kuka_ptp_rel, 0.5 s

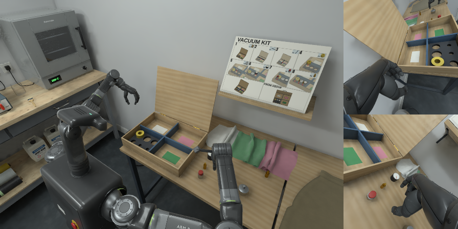R joints 104 74 -84 106 89 -63 9, 516 -332 126, 0 0 -100, 91 42 0, 41, tips 15 9 125, 15 85 126, 6 43 74, -10 41 65, -21 39 60. L joints 103 34 -56 24 95 -99 -57, 635 366 176, -15 -9 -98, -57 82 1, 31, tips 15 -23 124, 21 -70 125, 4 -70 125, -12 -70 121, -27 -72 109. Torso joints 185. Base. Camera -85 -551 903, 63 49 -60, 58 -81 -6

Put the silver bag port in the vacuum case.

R: PTP_REL {A1 -2.97, A2 6.54, A3 3.10, A4 -12.34, A5 6.52, A6 -0.79, A7 -15.97}
R: GRIP(40.7)
L: PTP_REL {A1 -0.05, A2 -0.03, A3 0.00, A4 -0.07, A5 0.00, A6 0.03, A7 -0.06}
L: GRIP(31.6)
